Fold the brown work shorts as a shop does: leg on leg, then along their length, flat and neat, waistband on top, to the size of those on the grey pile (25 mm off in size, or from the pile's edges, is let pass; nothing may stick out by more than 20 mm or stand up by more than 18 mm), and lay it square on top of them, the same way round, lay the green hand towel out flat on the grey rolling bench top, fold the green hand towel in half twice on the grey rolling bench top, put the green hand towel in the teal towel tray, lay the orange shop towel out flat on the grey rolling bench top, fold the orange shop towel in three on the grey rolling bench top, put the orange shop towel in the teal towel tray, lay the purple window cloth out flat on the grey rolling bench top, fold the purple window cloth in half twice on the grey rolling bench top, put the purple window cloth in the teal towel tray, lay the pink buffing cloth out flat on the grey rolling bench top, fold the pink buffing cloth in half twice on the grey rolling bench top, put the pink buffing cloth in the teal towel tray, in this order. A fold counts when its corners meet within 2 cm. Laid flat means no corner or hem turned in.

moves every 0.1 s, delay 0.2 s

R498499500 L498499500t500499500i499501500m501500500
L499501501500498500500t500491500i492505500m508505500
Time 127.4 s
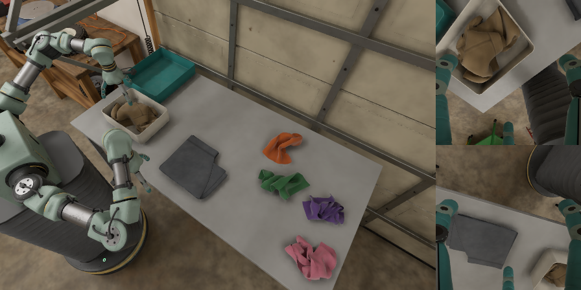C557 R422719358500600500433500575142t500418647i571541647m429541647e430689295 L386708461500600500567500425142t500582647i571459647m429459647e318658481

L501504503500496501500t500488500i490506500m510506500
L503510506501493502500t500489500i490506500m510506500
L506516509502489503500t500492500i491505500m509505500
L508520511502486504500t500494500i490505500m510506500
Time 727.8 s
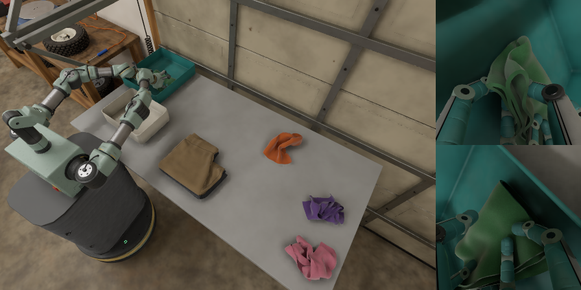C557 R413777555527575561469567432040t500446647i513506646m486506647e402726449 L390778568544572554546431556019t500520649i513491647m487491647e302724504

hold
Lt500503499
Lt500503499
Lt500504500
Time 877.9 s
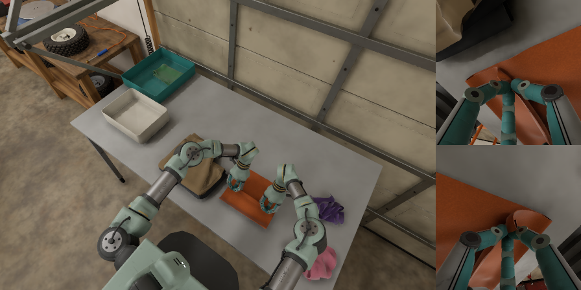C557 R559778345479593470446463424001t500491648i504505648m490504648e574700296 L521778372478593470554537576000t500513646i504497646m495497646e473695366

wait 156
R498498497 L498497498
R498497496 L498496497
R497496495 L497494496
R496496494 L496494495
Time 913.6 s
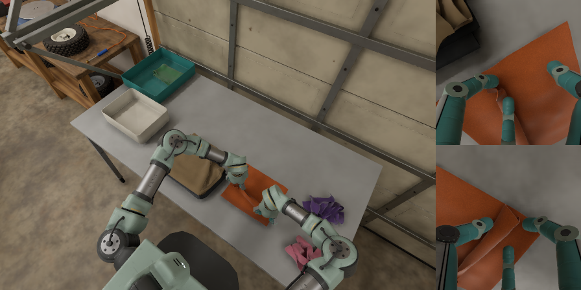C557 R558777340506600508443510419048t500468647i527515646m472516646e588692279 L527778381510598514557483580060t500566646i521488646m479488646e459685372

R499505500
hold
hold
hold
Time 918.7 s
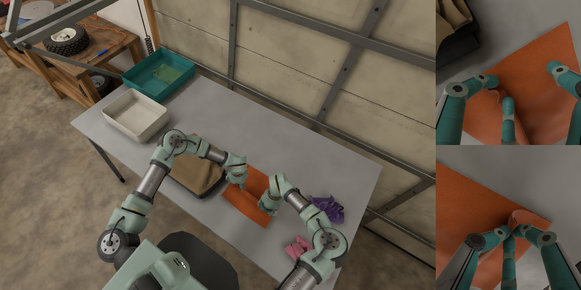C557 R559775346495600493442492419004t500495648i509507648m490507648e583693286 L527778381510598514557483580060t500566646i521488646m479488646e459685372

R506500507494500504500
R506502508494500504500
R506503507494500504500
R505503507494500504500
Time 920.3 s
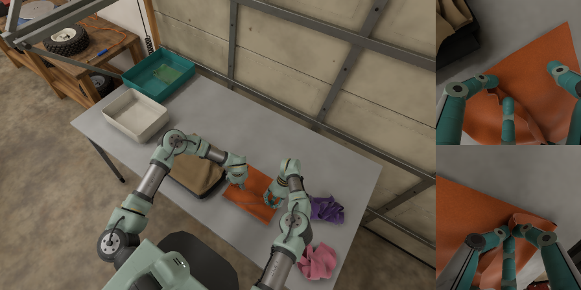C557 R565779353480594472445466424004t500495648i509507648m490507647e565704302 L527778381510598514557483580060t500566646i521488646m479488646e459685372

hold
R499499496
hold
hold
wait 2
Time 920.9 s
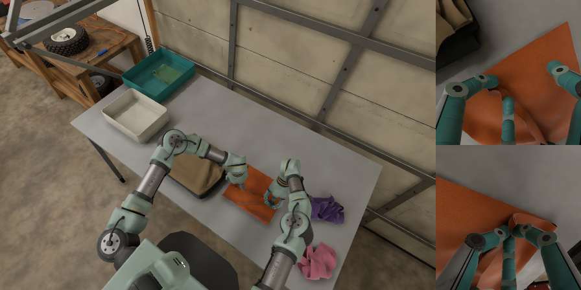C557 R565779353480594472445466424004t500495648i509507647m490507647e566704302 L527778381510598514557483580060t500566646i521488646m479488646e459685372

Rt500510495 Lt500489500i505497500m495497500
Rt500502497i496496496m504497496 Lt500481500
Rt500486499i508503498m493503498 Lt500482500
Rt500478499i516507499m485508499 Lt500487500
Rt500476500i517509501m484509501 Lt500488500
Rt500486500i512506501 Lt500488500
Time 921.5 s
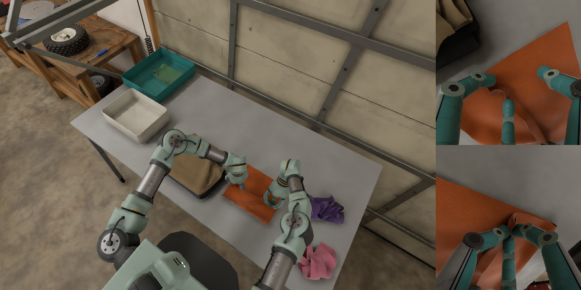C557 R565779353480594472445466424010t500489647i512507645m488507645e566704302 L527778381510598514557483580055t500548646i525485646m475486646e459685372

Lt500488500
Rm498501500 Lt500499499i496502499m504502499
Lt500497499i490506498m510505498
Lt500499500i499500500m501500500
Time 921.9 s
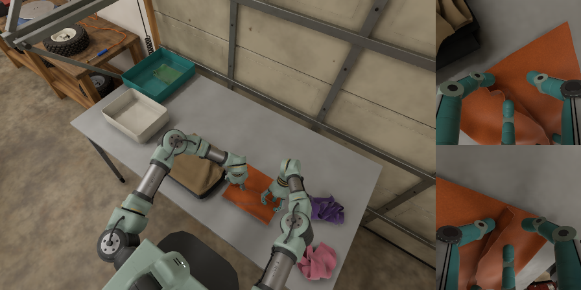C557 R565779353480594472445466424044t500470647i526515647m474515647e566704302 L527778381510598514557483580046t500534647i526485646m474485646e459685372

Lt500494499i498501499m502501499
Lt500497501i506496501m494497501
hold
R499498497501500499500 Li504498501
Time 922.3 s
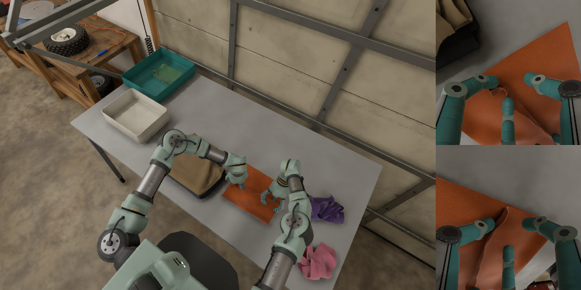C557 R565779353480594472445466424045t500470647i527515647m474515647e566704302 L527778381510598514557483580038t500531646i521487645m479487645e459685372

R499498497503500498500 L500498500
R499498496505500497500
R499498496506500496500
R499498496507500495500 L500499499
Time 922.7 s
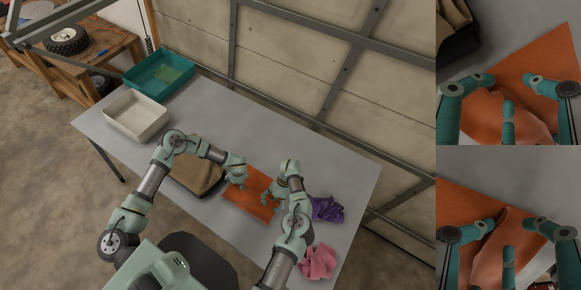C557 R565779353482595474445468423045t500470647i527515647m474515647e569702300 L527778381510598514557483580044t500531647i526485646m475485646e459685372

R499497497508500494500
R499497498509499494500 L500499500
R499496498509500494500 L500497500
R500495499509500494500 L500494500
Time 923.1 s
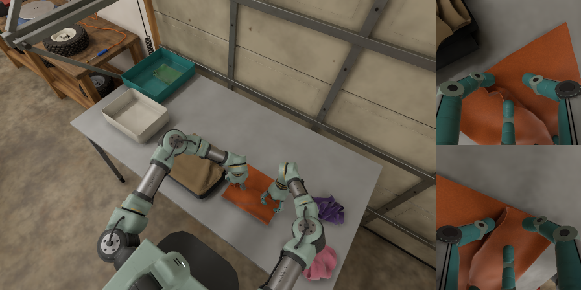C557 R565779352488598483443479420045t500470647i527515647m474515647e575699294 L527778381510598514557483580044t500531647i526485646m474485646e459685372

R500492500508500495500 L501491500
R499490499507500496500 L501489500499500500500
R499488498506500496500 L500487500499500501500
R498484498505500496500 L499484498497500502500
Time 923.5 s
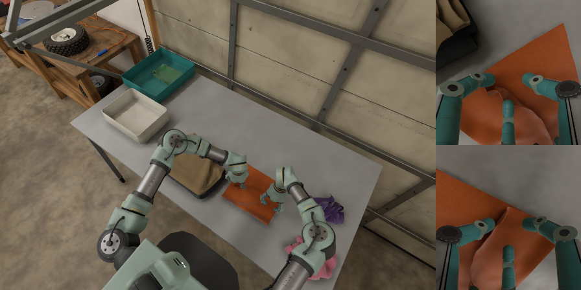C557 R565777353495600493443492419045t500470647i527515647m474515647e580695290 L528776382510598514557483580044t500531647i526485646m474485646e459684372

R499481498505500496500 L498482496495500504500
R498481497505500497500 L497482495494500504500
R498483496504500497500 L497484495494500504500
R498486496503500498500 L497487496496500503500
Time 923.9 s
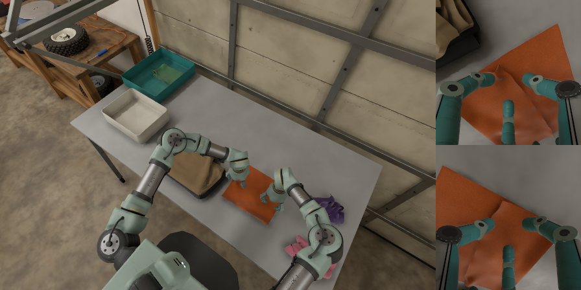C557 R565772353500600500442500418045t500470647i527515647m474515647e582690287 L527771381507599510557488581044t500531647i526485646m474485646e460681371

R498489497 L498491497497500502500
R499493498501500499500 L498494498
L499497499499500501500
hold
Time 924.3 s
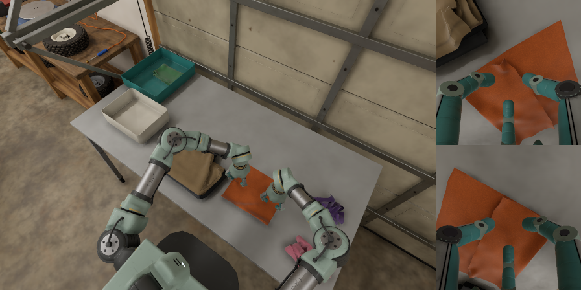C557 R565768352502600504442505418045t500470647i527515647m474515647e583687285 L527767380503600505558494581044t500531647i526485646m474485646e460680371

L499499499
hold
hold
hold
hold
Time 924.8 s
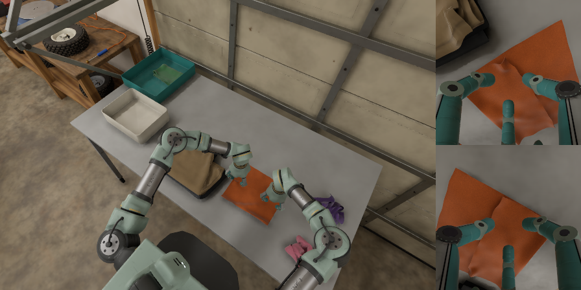C557 R565767352503600504442505418045t500470647i527515647m474515647e583687285 L527767380503600504558495581044t500531647i526485646m474485646e460680370

R499499501
hold
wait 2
R498499497 L503499500
R496500496501500499500 L507500502501500499500
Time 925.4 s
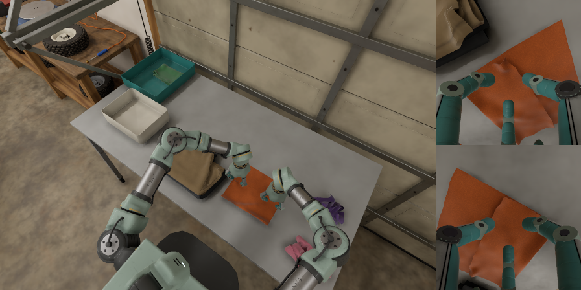C557 R565767352503600504442505418045t500470647i527515647m474515647e583687285 L527767380503600504558495581044t500531647i526485646m474485646e460680370

R494502495502500499500 L512501505502500498500
R492503494503500499500e501499499 L515502508503499498500
R491505492503500498500 L518504510503499498500
R491505491503500497500 L521505511503500498500
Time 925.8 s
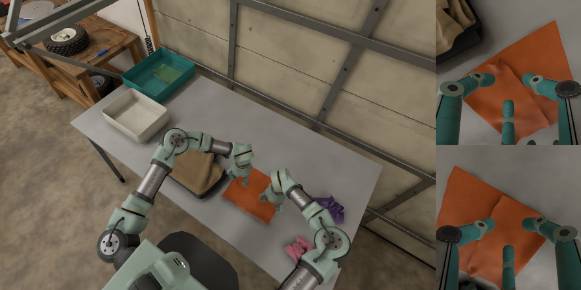C557 R563768351504600506442507418045t500470647i527515647m474515647e584687284 L530768382504600506558493581044t500531647i526485646m474485646e463681370

R490507490503500497500 L522507510504500497500
R490507490504500497500 L523508509504500497500
R490508491504500497500 L522508508505500496500
R491507492505500497500 L521509506505500496500
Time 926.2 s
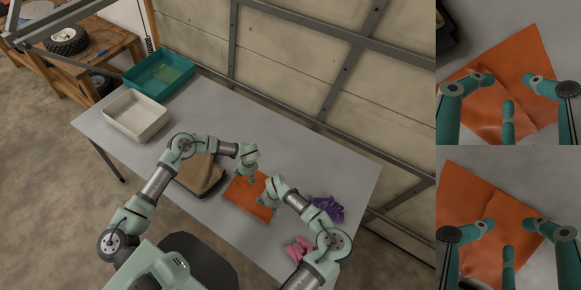C557 R560771348507599510443512419045t500470647i527515647m474515647e585687283 L539770386507599510557488581044t500531647i526485646m474485646e470686367

R493506494504500498500 L517508504504500496500
R494505495503500498500 L514507502503500497500
R495505495 L511506501503500498500
R495506496502500498500 L510506500
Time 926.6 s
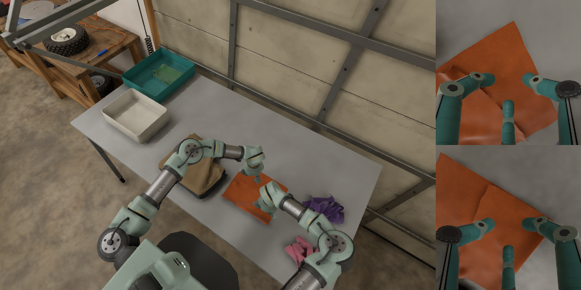C557 R558774346510598515443518420045t500470647i527515647m474515647e586688282 L545774388511598514556482581044t500531647i526485646m474485646e474689365

R495506496 L509507500502500499500
R495506496502500499500 L509507499502500498500
R496506497502500499500 L507507498503500498500
R497506497502500498500 L505507498
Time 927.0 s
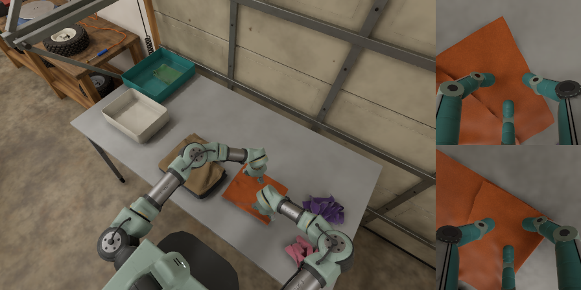C557 R556776345512598517444521420045t500470647i527515647m474515647e586689282 L550777389512598517556479580044t500531647i526485646m474485646e478693363

R498504498502500498500 L503506498502500499500
R499503499 L502504498
L500502498501500499500
hold
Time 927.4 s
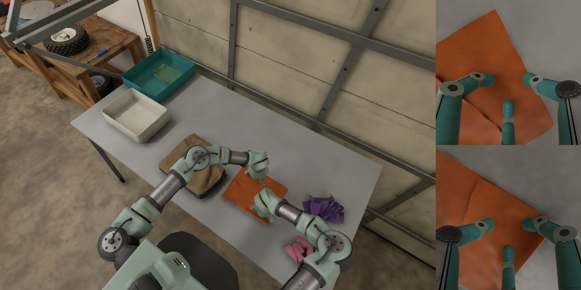C557 R556779345514597520444524421045t500470647i527515647m474515647e586690283 L552779389514597519556476580044t500531647i526485646m474485646e480695362

hold
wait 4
L499499500
hold
L499500499
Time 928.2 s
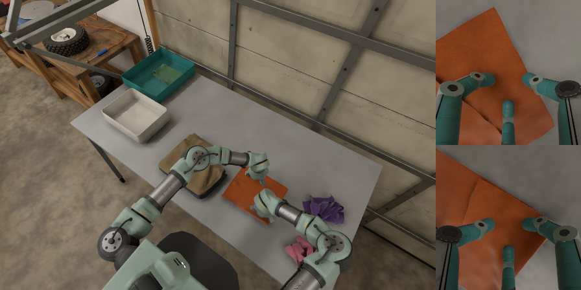C557 R556779345514597520444524421045t500470647i527515647m474515647e586691283 L552780389514597520556476579044t500531647i526485646m474485646e480695362

L499500499
L499501499
hold
L499500499
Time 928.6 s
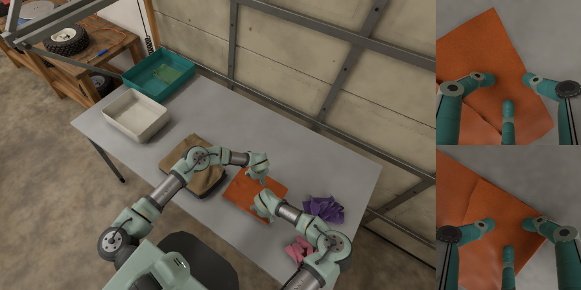C557 R556779345514597520444524421045t500470647i527515647m474515647e586691283 L552780389514597520556476579044t500531647i526485646m474485646e480696362

hold
hold
L498499499
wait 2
R498499499
R497499498 L499499499
R497499496 L499500499
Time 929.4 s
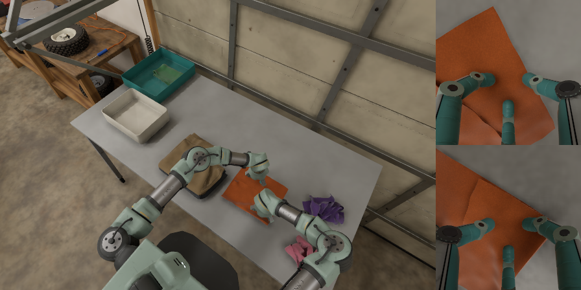C557 R556779345514597520444524421045t500470647i527515647m474515647e586691283 L552781389514597520556476579044t500531647i526485646m474485646e480696362

R497499495
R496499495
R496499495
R495499495
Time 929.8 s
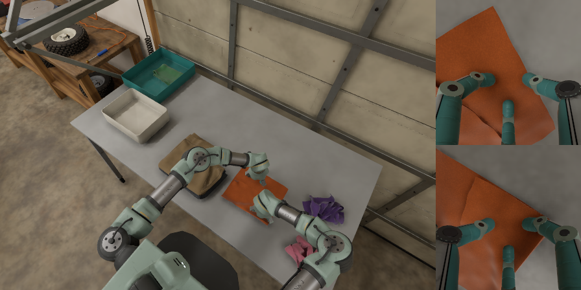C557 R555779343514597520444524421045t500470647i527515647m474515647e586691282 L553781389514597520556476579044t500531647i526485646m474485646e480697361

R495499495 L499500499
R495499495
R496499495 Li501499501
R497499495 Lm499499501
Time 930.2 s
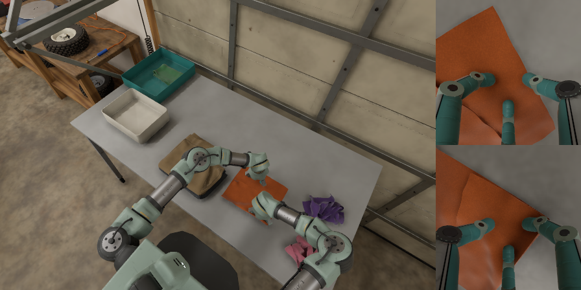C557 R553779342514597520444524421045t500470647i527515647m474515647e586691282 L553781389514597520556476579044t500531647i526485646m474485646e480697361

R497498495
R496498495
R496498495
R495499494
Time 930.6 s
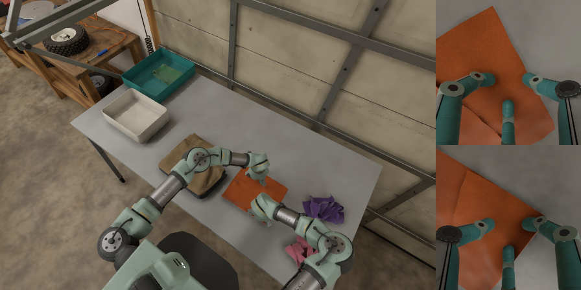C557 R552779340514597520444524421045t500470647i527515647m474515647e586690282 L553781389514597520556476579044t500531647i526485647m474485647e480697361

R495498494 L498500499
R495499493 Lm498499501
R496499494 Li502499501
R496499494 Li502498501
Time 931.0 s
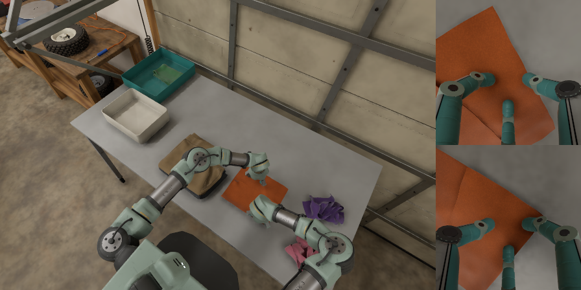C557 R551779338514597520444524421045t500470647i527515647m474515647e587690282 L553781389514597520556476579044t500531647i526485647m474485647e480697361

R496499495 Li502498500
R497499496
R497499497 Lm498499500
hold
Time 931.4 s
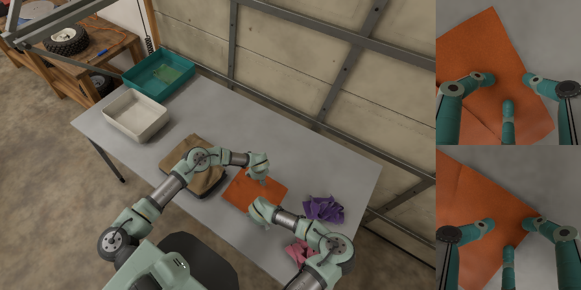C557 R550779337514597520444524421045t500470647i527515647m474515647e587690281 L553781389514597520556476579045t500531647i526485647m474485647e480697361

hold
hold
R499496500t500496500i503502500m497502500 L498497499t500504500i505497501m494496501
R499493500 L497494500i506497501m493496501
R499489500t500496500i503502500 L496489499i506496501
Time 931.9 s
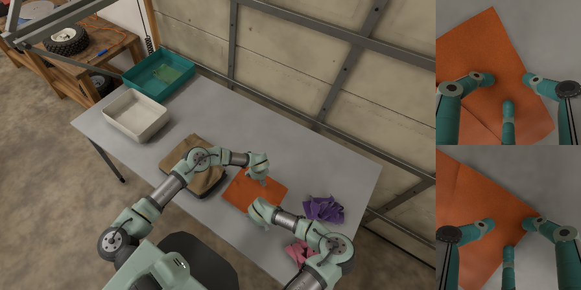C557 R550779336514597519444524421046t500469647i527515647m473516647e587690281 L553781389514597520556476579047t500531647i527484646m473485646e480697361

R499486500m498501500 L496486499i502499500m498499500
R501486502500496500500 L495484498500504500500i499501500m501501500
R502488504498492500500 L494486499500508501500m502501499
R504491505497487500500 L493489500499513503500
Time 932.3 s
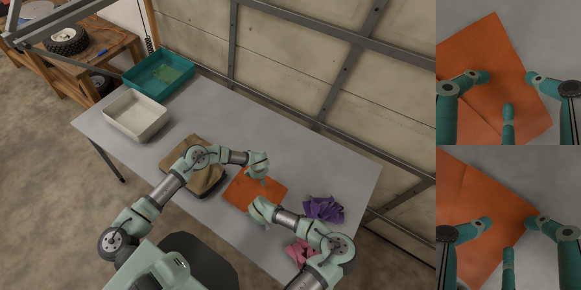C557 R550775337513597520445524420053t500465647i530517647m470517647e587687280 L552777389514597520556476579056t500535647i532481647m468482647e479693362

R505493507496484500500 L493491500499516504500
R507495508496482500500 L492492501498518504500
R509495510496481500500 L492492501499519504500
R510495513496481500500 L491492502499519504500
